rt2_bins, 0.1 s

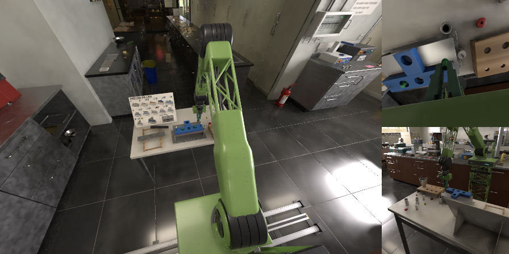R 846 -56 155, 0 0 -100, 3 -100 0, 10. Base. Camera 19 179 938, 68 -13 -72, -19 -98 0

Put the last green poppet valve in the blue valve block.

0 119 144 131 128 128 128 255 128 128 128
